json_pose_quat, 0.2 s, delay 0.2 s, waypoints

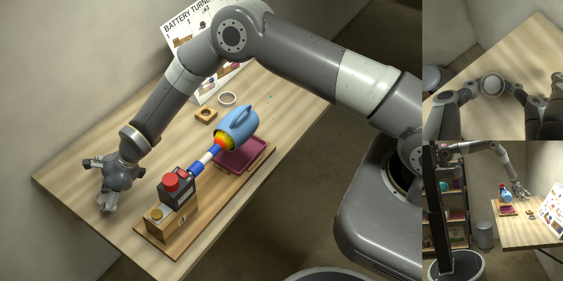R 766 184 34, 39 32 -87, 63 -77 0, 36, tips 0 -31 176, 30 120 161, 0 28 178, -30 119 162. Base. Camera 139 567 1056, 35 -53 -77, -85 -52 -3
{"arm": {"position": [0.766, 0.184, 0.034], "rotation": [0.087, -0.910, -0.325, -0.243], "gripper": 0.036, "thumb": [0.000, -0.031, 0.176], "index": [0.030, 0.120, 0.161], "middle": [0.000, 0.028, 0.178], "ring": [-0.030, 0.119, 0.162]}, "base": [0.000, 0.000, 0.000]}

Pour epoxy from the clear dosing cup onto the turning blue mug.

{"arm": {"position": [0.765, 0.184, 0.056], "rotation": [0.084, -0.909, -0.329, -0.241], "gripper": 0.021, "thumb": [0.000, -0.022, 0.174], "index": [0.030, 0.107, 0.170], "middle": [0.000, 0.017, 0.175], "ring": [-0.030, 0.106, 0.171]}}
